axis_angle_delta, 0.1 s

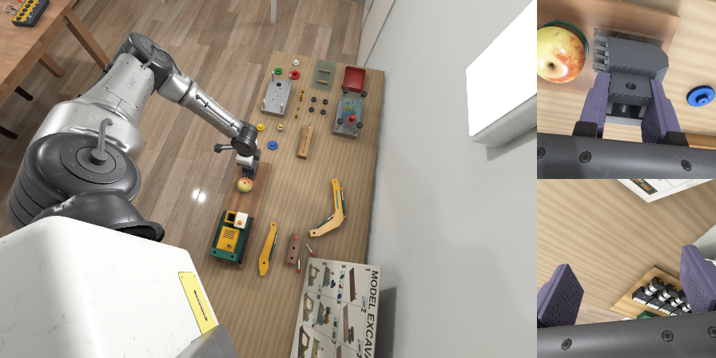R 60 -239 210, -2 -1 -100, 2 -100 1, 94. L 315 430 102, 0 0 -100, 69 73 0, 32. Base. Head 61 69. Camera 187 49 937, 18 31 -93, 87 -49 0

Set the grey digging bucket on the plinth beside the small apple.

right position: 0.0 0.0 0.0; rotation: 0.71 -0.65 0.27 0.1
left position: 0.0 0.0 -0.4; gripper: 2.0
base: 0.0 0.0 0.0
head: -0.1 0.0
